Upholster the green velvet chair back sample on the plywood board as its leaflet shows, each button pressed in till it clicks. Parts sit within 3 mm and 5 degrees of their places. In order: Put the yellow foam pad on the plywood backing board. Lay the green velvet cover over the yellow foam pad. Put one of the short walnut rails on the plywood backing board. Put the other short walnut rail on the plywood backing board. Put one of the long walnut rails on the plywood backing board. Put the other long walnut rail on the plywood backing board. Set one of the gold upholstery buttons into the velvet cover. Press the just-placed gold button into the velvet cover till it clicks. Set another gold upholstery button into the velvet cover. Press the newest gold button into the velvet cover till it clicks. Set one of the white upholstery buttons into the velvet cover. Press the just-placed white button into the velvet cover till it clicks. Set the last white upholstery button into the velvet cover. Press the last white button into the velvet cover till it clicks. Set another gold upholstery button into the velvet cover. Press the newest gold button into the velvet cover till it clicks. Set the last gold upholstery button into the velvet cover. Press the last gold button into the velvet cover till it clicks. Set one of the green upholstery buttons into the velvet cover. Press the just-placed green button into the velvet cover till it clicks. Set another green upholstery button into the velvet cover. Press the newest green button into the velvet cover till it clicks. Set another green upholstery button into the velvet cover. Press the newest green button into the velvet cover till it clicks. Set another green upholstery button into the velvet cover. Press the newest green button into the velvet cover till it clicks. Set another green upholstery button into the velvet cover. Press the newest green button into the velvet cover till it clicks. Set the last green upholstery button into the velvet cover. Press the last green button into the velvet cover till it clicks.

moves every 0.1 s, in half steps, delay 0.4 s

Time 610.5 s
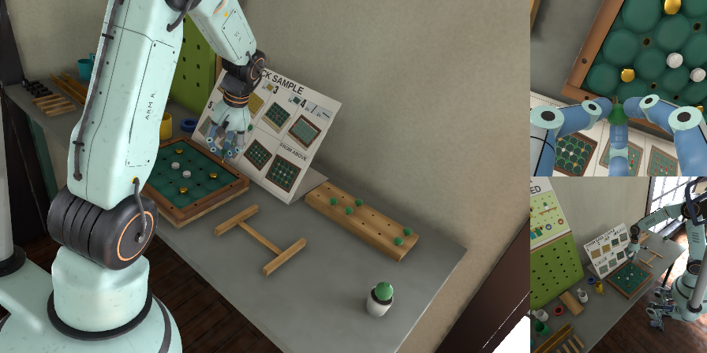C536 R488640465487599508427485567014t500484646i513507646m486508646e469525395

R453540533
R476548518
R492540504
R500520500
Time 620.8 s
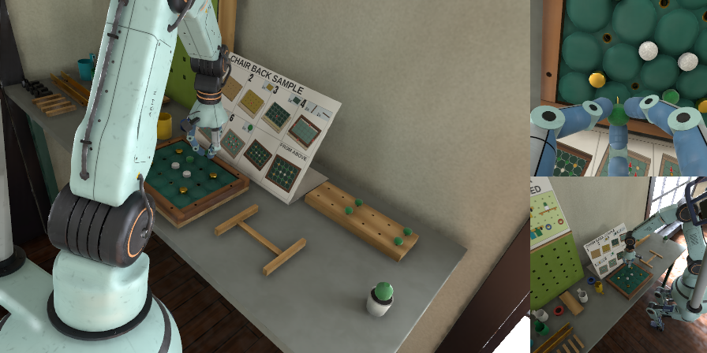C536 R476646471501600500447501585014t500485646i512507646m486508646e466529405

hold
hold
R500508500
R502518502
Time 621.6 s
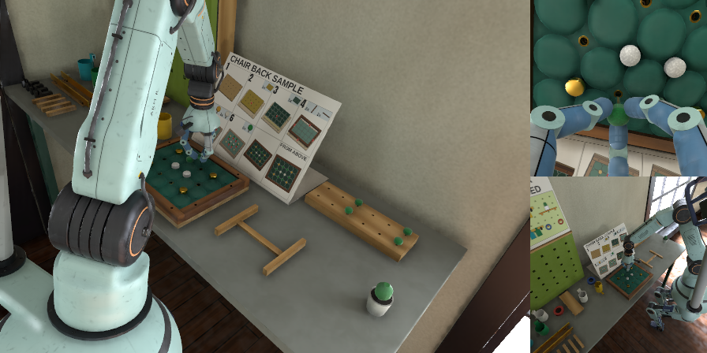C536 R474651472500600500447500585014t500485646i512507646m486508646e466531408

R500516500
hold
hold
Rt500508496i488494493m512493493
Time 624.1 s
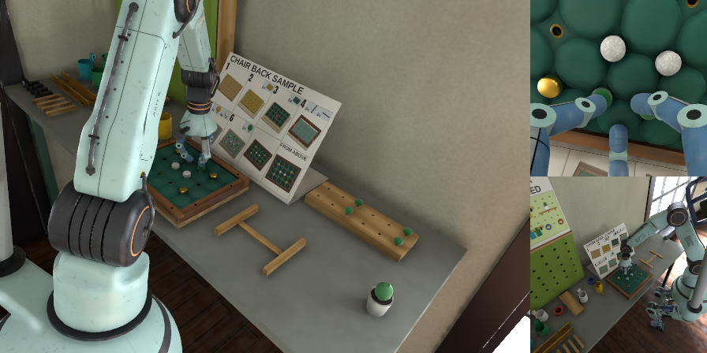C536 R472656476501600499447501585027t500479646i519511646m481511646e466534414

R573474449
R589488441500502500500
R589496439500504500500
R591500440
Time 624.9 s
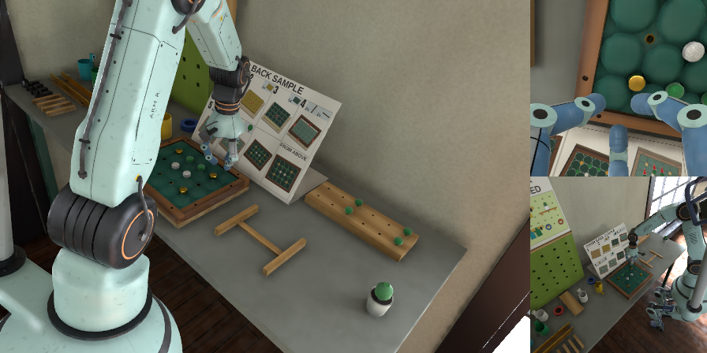C536 R495647460499600501448499586027t500478647i519511646m481511646e471527400

R601498466500502498500
R604498472500502498500
R606500476498504498500
R608498480
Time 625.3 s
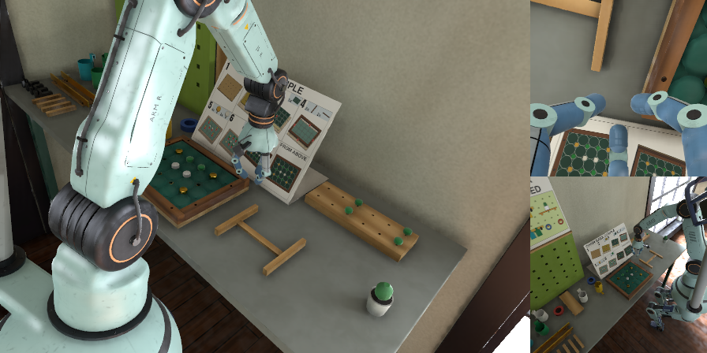C536 R516647449499600500450499587027t500478647i519511646m481511646e476528397

R608498484500502498500
R608500490
R608502496500502498500
R608504496500504498500
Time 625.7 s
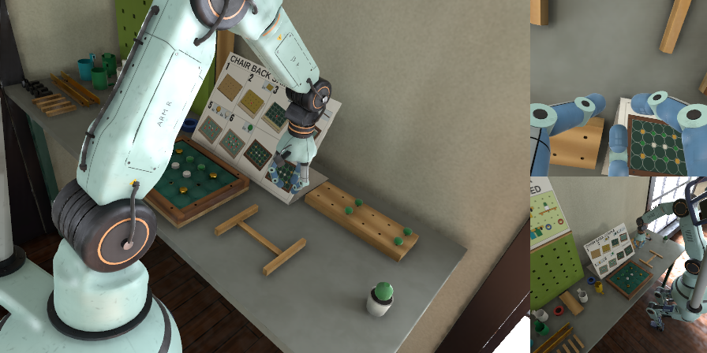C536 R539647444499600500452500588027t500478647i519511646m481511646e486532399

R600512494
R574534495
R544554499
R516556500
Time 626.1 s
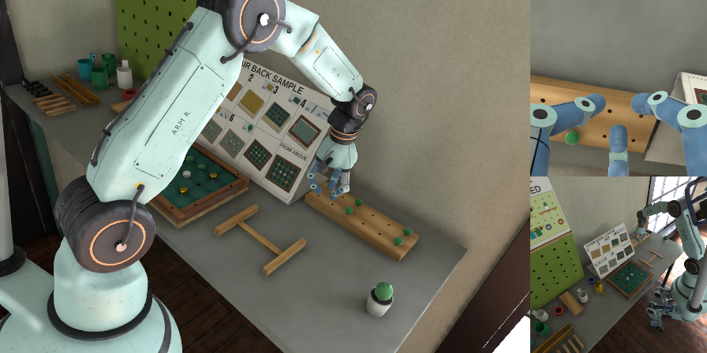C536 R563647442500600500453499588027t500478647i519511646m481511646e500541402

R504546498
R498526498
hold
hold
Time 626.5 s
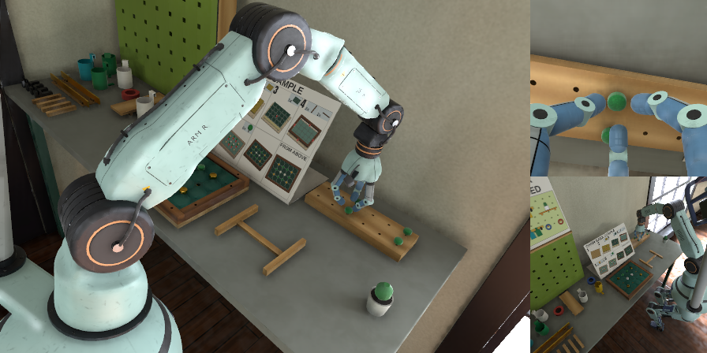C536 R574657441500600500454500589027t500478647i519511646m481511646e509550404

hold
Rt500505500i496498500m504498500
hold
Rt500506500
Rt500506500i496498500m504498500
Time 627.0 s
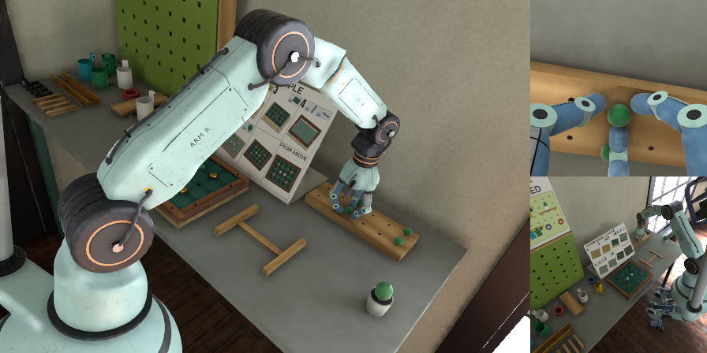C536 R574660441500600500454500589027t500478647i519511646m481511646e510551405

Rt500505500i496498500m504498500
Rt500501500i499500500m501500500
Rt500505497i494496496m506496496
Rt500510494i488492492m512492492
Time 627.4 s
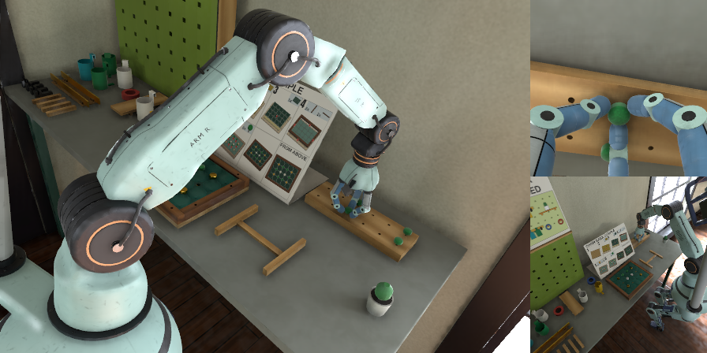C536 R574660441500600500454500589018t500484647i515509647m485509647e510551405

R500498500t500514493i484490490m516490490
R498476502
R496450502
R484432504t500512494i485492492
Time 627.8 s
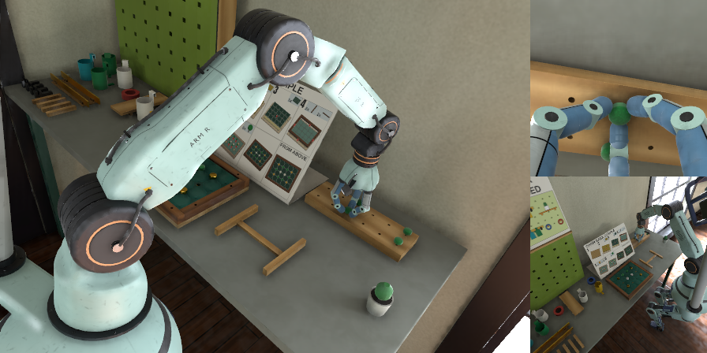C536 R574660441500600500454500589016t500485647i514508646m486508646e510551405

R466430505
R436452513
R410480518498498502500
R398496520
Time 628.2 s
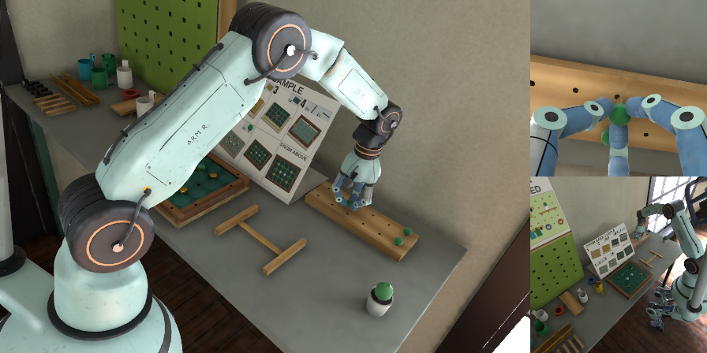C536 R573651441501600501454500589015t500486646i514508646m486508646e506546403

R398500520500498502500
R398502518
R398502518500498502500
R398500520
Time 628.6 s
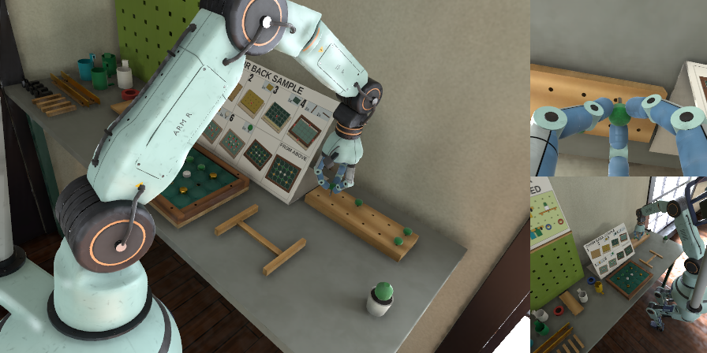C536 R555644445501600500453500588015t500486646i514508646m486508646e494537401

R400498520500498500500
R400500522
R400500524500498502500
R402500528
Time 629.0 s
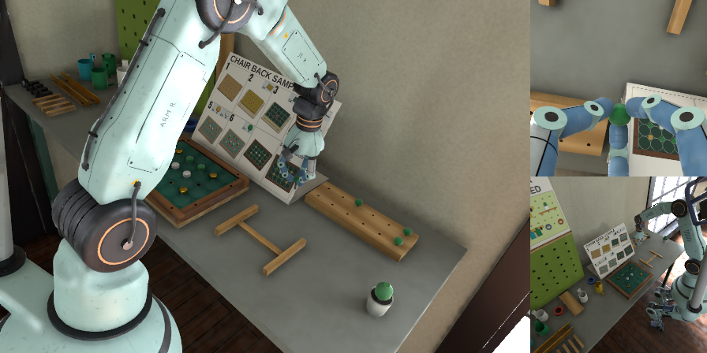C536 R532645449500600500452500588015t500486646i513508646m486508646e483531399

R404500528500498502500
R401502532500496502500
R401500534
R401498536
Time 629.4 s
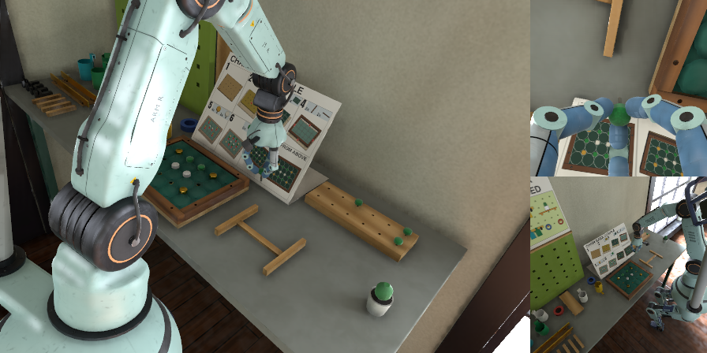C536 R511644455501600500451500587015t500486646i513508646m486508646e474527398

R403498538500498502500
R407500540
R405502542502498502500
R403502542502498502500
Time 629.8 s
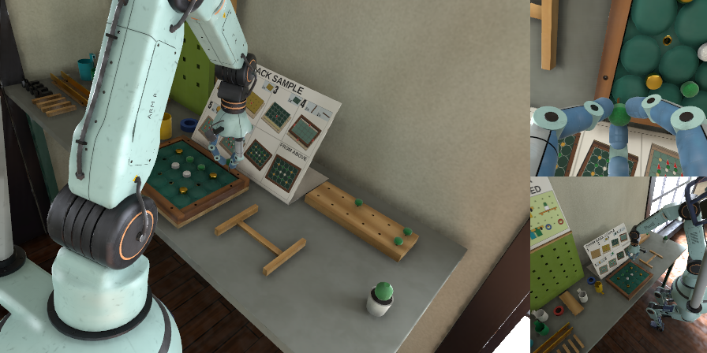C536 R489644462501600500449501586015t500486646i513508646m486508646e468526398

R405500540500498502500
R403500540500498502500
R409506540
R432522529500498502500
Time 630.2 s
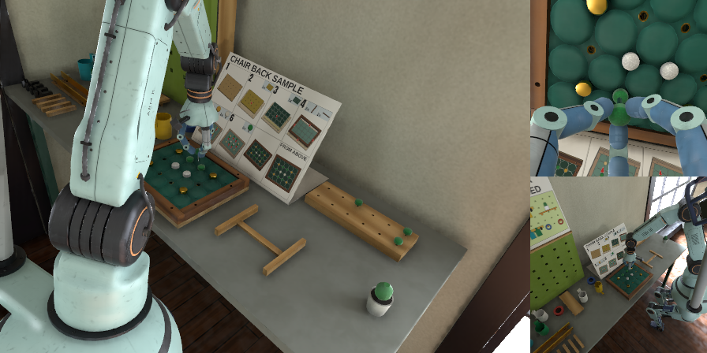C536 R468645471501600500448500585014t500486646i513508646m486508646e464528403

R458536517
R482528508
hold
hold
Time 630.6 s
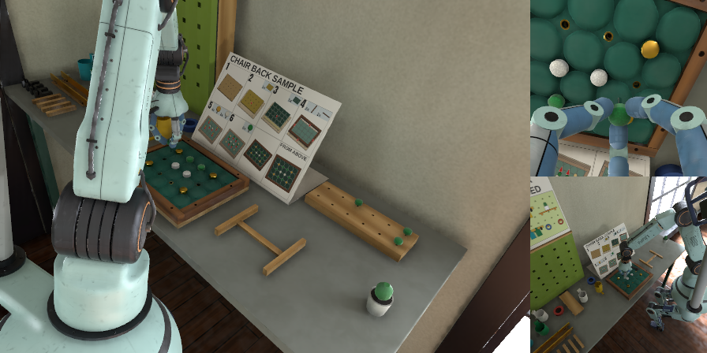C536 R449647479501600500447501585014t500486646i513508646m486508646e458531410

hold
hold
R502504498
R504506498
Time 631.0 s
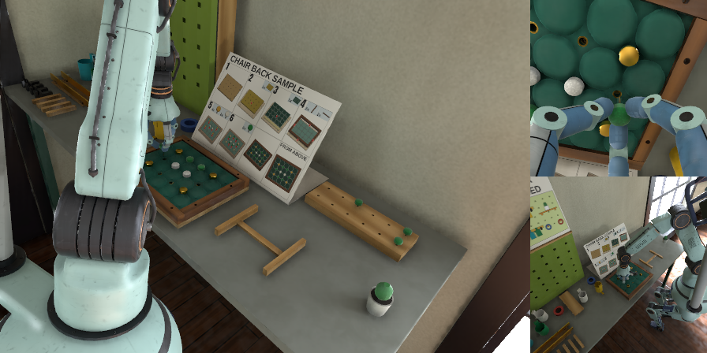C536 R447650480500600500447500585014t500486646i513508646m486508646e457533413

R504504498
R502502498
R500510500
R500518500
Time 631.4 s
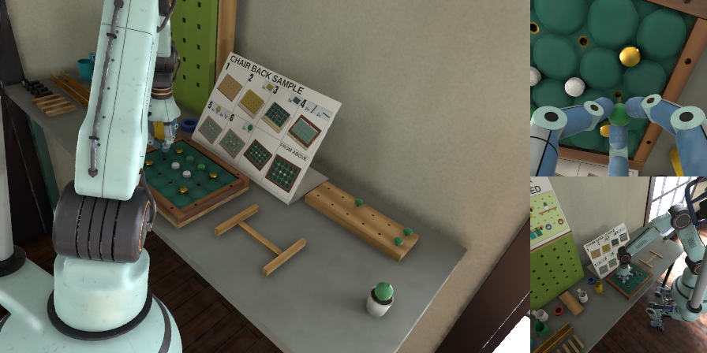C536 R448651479500600500447500585014t500486646i513508646m486508646e457533413

R500522500
R500522500
R502524500
R502522502
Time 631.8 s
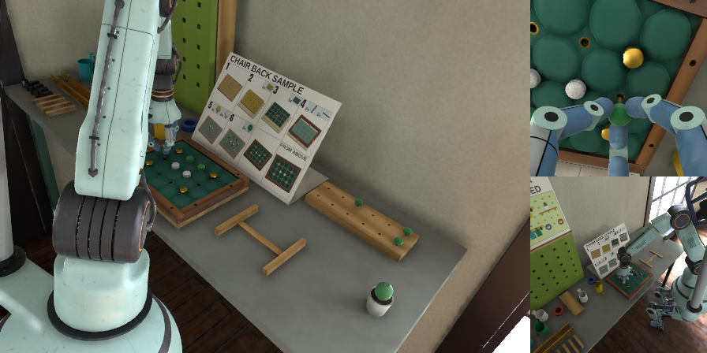C536 R448652479500600500447500585014t500486646i513508646m486508646e458533414

R502514500
hold
R500500500
hold
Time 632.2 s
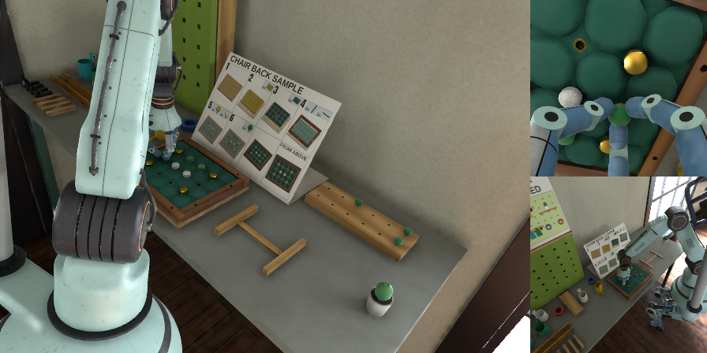C536 R448658479500600500447500585014t500486646i513508646m486508646e457536417

Rt500509496i489494495m512493494
Rt500503498i496498498m504498498
Rt500499500i501500500m499501500
Rt500497500i503501500m497501500
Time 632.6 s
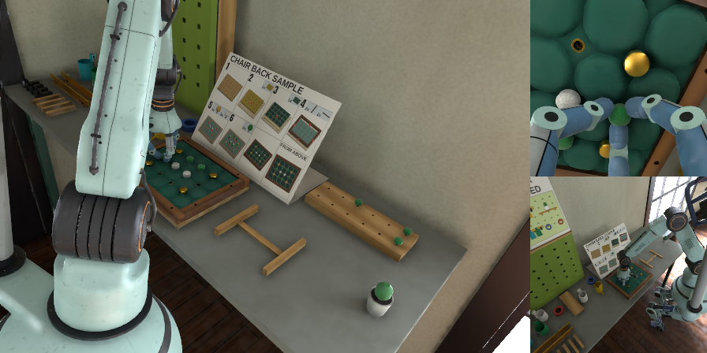C536 R448659479500600500447500585014t500486646i513508646m486508646e457536417

Rt500495500i504502500m496502500
hold
Ri503502500
Rt500496501m500500499
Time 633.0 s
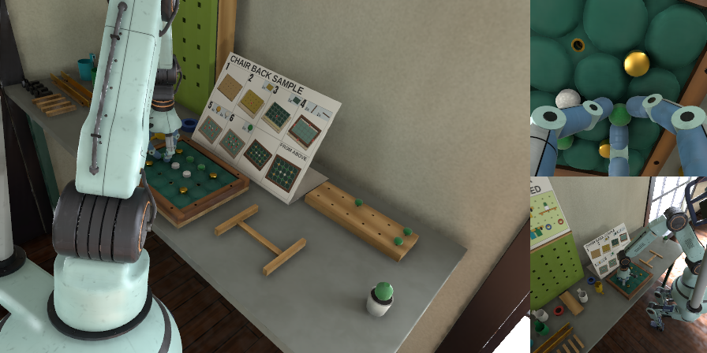C536 R448658479500600500447500585018t500485646i515509646m484510646e457536417

R500498500i503502500m501500500
R496488502t500496501
R492478508i500501500
R488484518i499500500m499500500
R484498526i499499501
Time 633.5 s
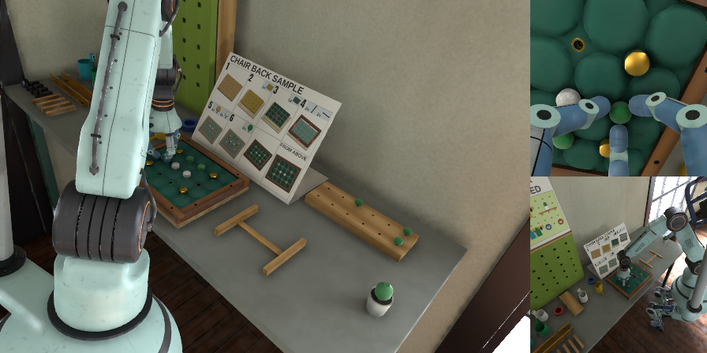C536 R448658480500600500447500585023t500482646i517510645m482511646e457536417

R488512520m499500500
R496516508i500500501
R500512502
hold
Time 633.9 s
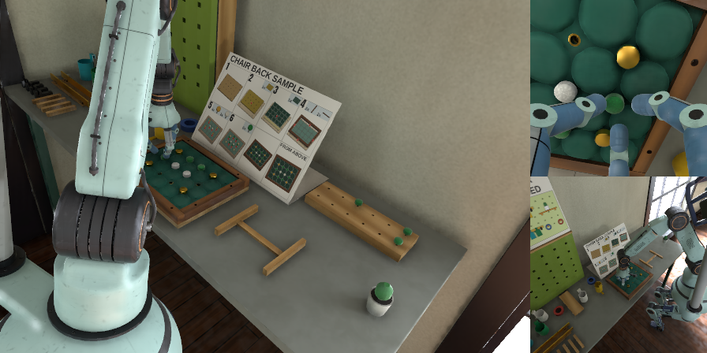C536 R446655482500600500447500585027t500478646i519511645m482511646e456536418

hold
R502480502t500500501
R510452498
R540452481
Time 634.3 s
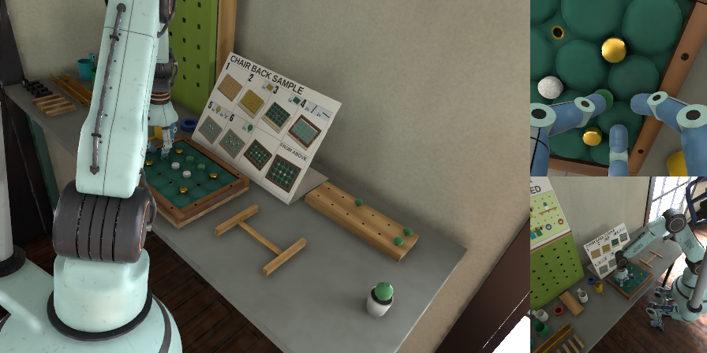C536 R445656484500600499447501585027t500478646i519511647m482511646e456537419

R571470463
R587488457500502500500i501500500
R591498454
R591500454500502500500
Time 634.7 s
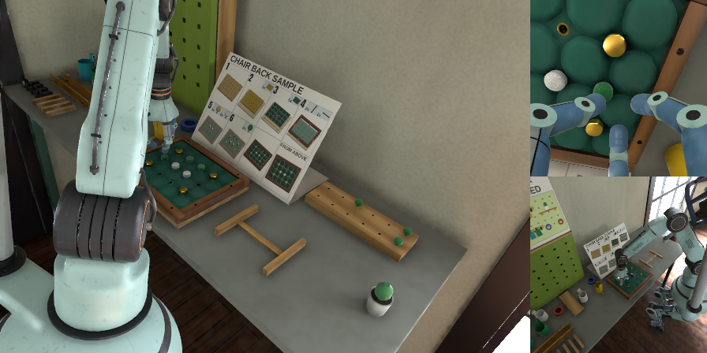C536 R447650483500600500447500585027t500478647i519511647m482511646e458533414

R593498452
R597498452500502498500
R593498454
R593498454498502498500
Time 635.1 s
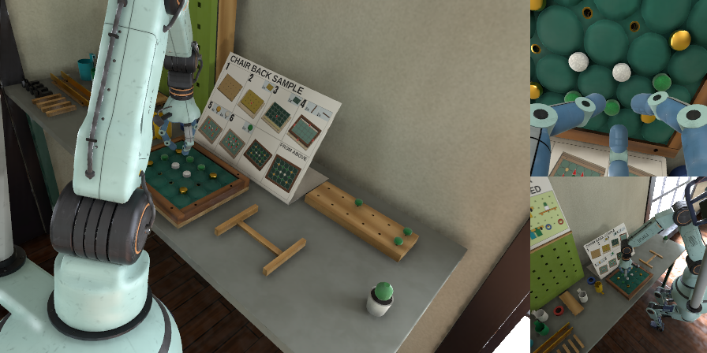C536 R465648474500600500448500585028t500478647i519511647m482511646e464529406

R591498456
R593500458500502498500
R593500460
R595500460498502498500
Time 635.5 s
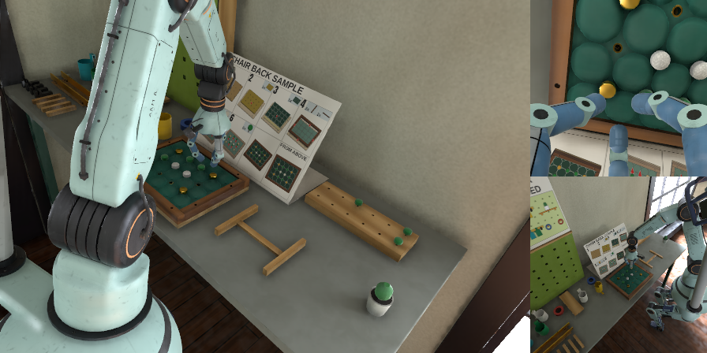C536 R486647463499600501449499586028t500478647i519511647m482511646e469527400

R597500460
R597500462498502500500
R593500464500502500500
R595498468500502498500
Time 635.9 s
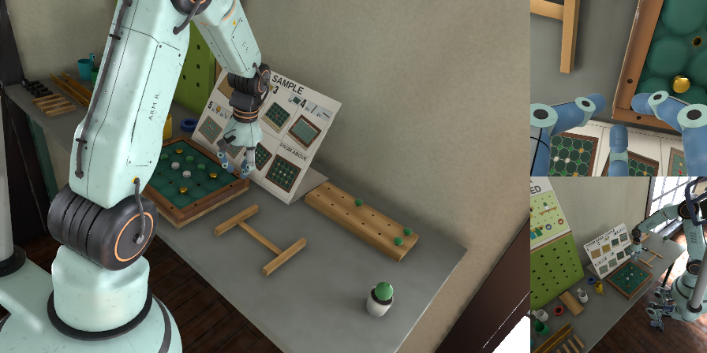C536 R506647454499600501450499587028t500478647i519511647m482511646e474527397

R598500472
R600502480498502498500
R600504488
R602502498500502498500
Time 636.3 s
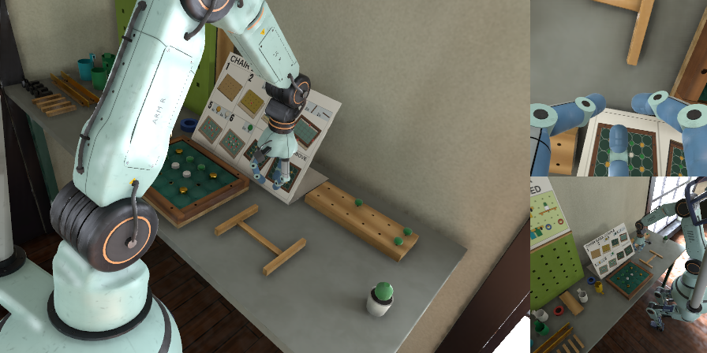C536 R527647445499600501451499587028t500478647i519511647m482511646e482529397

R604500508
R598498524500502498500
R595500534
R593506536500502498500
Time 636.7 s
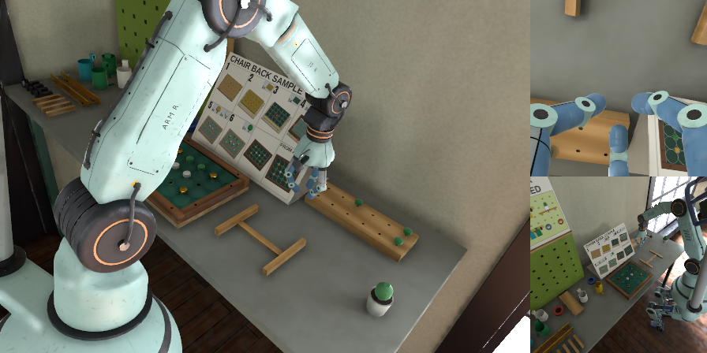C536 R549647441499600500452500588028t500478647i519511647m482511646e493536400

R585516533
R560534523
R530550511
R510552504
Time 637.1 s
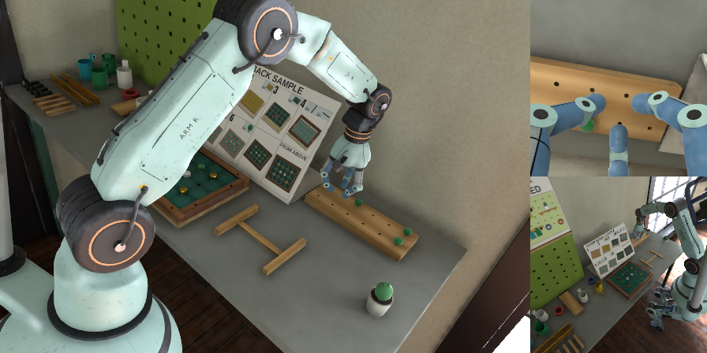C536 R571647446499600500453500588028t500478647i519511647m482511646e507549405

R502542500
R500526498
R500508500
hold
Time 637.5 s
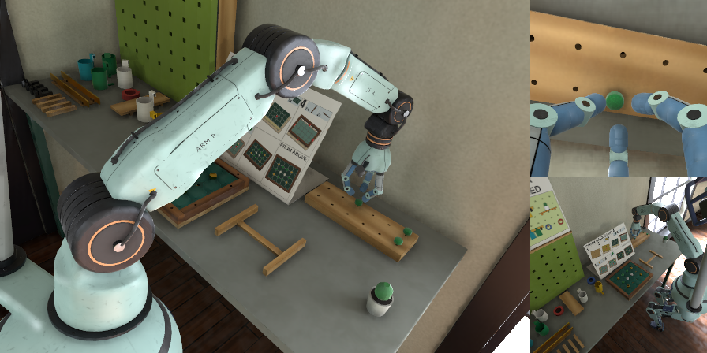C536 R582655450499600500454500589028t500478647i519511647m482511646e515559409

hold
Rt500506500i496498500m503498501
hold
Rt500506500i496498500m504498500
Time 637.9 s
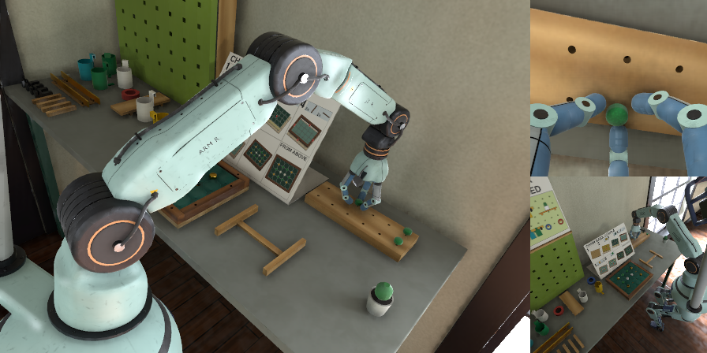C536 R582660450500600500454500589028t500478647i519511647m482511646e515560409

Rt500506500i495497500m505497500
R500496500t500501500m501499500
R500476500t500500499i495497500m501499499
R498452502t500504498i499499499m503498498
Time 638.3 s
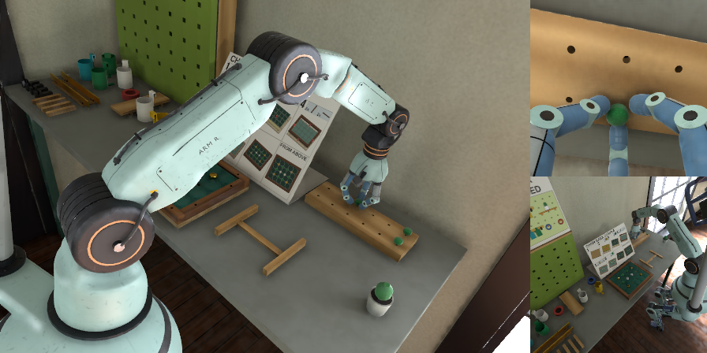C536 R582660450500600500454500589020t500483647i516509647m484509647e515560409

R486434500t500509496i493496496m510494495
R468432495t500513495i489494493m515492493
R438454493i488493493m514491493
R412484491
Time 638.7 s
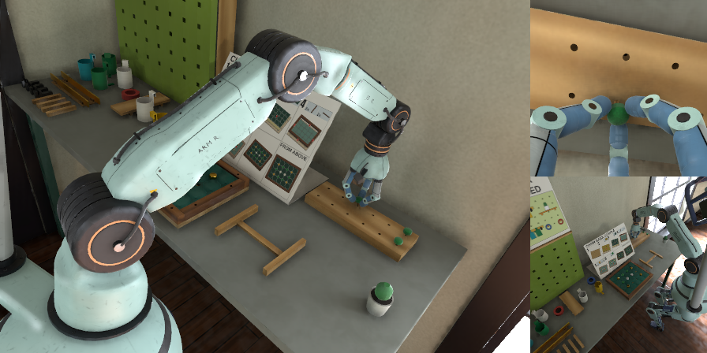C536 R582654451500600500454500589017t500483647i513507647m484509647e514558408

R402498490500498502500t500511495i488493493m514490492
R398500490500496502500t500512494i486492492m515489491
R398500488t500514493i485491491m517488490
R398498488498498500500i484491490m518488489
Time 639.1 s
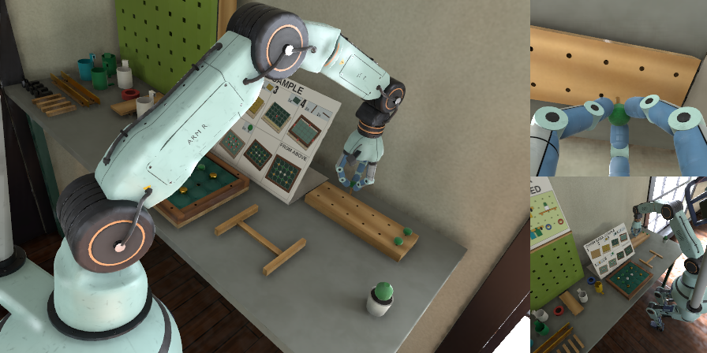C536 R570645449501600500454500589015t500486647i513507646m486509647e504546405

R398498490
R400500494500496502500
R400498498
R400496502500498502500
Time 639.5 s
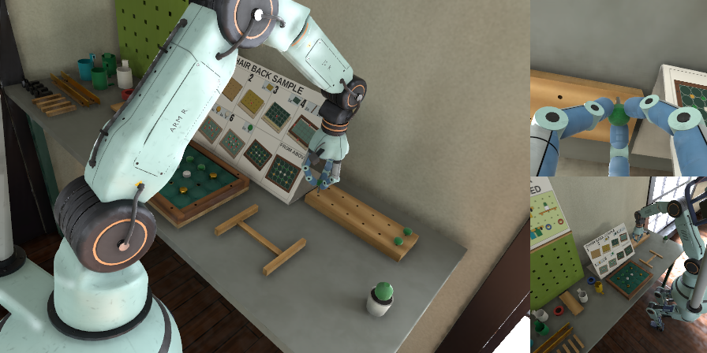C536 R547645447501600500452500588014t500486647i513507646m486509647e490535401

R398496506
R398498510500498502500
R398500512500496502500
R398502514
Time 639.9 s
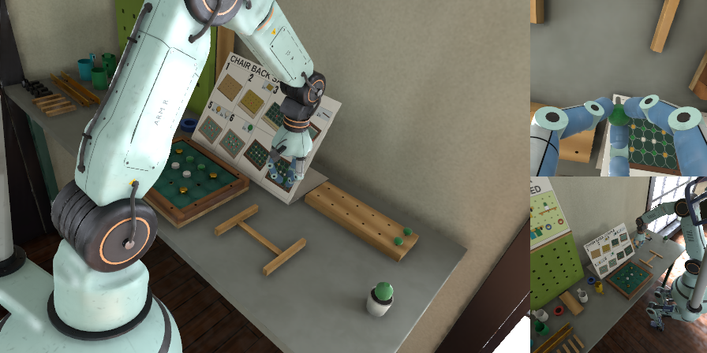C536 R525644446501600501450500587014t500486647i512507646m486509647e478528396

R400502516500498502500
R398500520500498502500
R398500520500498502500i484492491m517488490
R406504518500498502500
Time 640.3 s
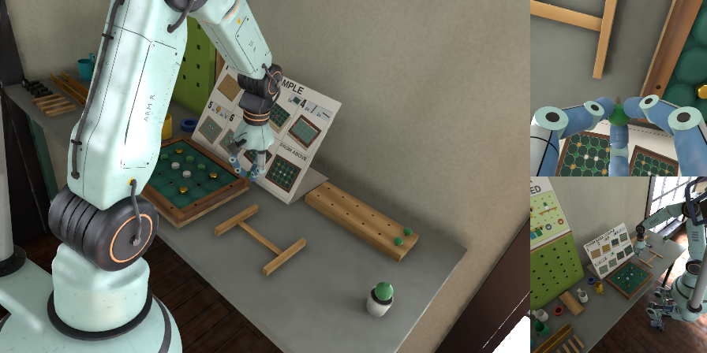C536 R503644449501600500449500586014t500486647i512507646m486509647e470524392

R430520513500498502500
R458536507
R482528506
Rt500512494i486494493m515489491
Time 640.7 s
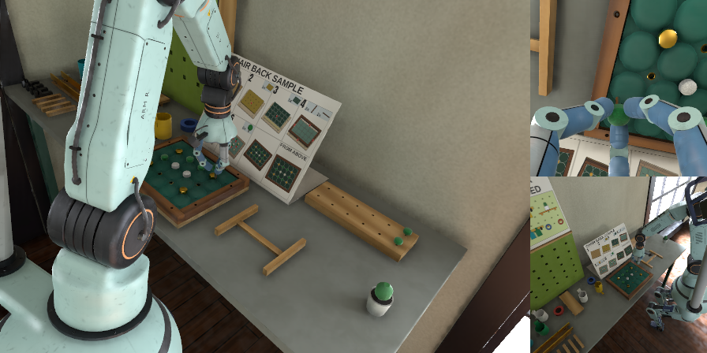C536 R481645453501600500447500585014t500486647i512507646m485509647e465523391

R500500500t500511495i488495494m514490492
Rt500510495i489495494m513491493
R500502500
R500508498502500502500
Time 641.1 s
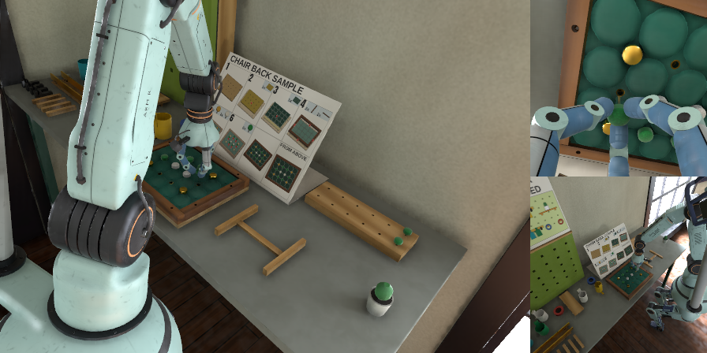C536 R475650454501600500447500585014t500486647i512507646m485509647e465524395

R500516498504500504500
R500522500
R500528500
R498530500
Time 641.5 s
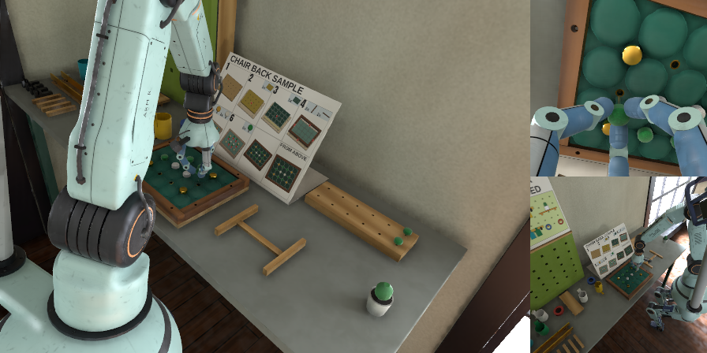C536 R475650454500600500447500585014t500486647i512507646m485509647e465524395

R500526500t500511495i488495494m514490492
R500516500
hold
Rm515490492
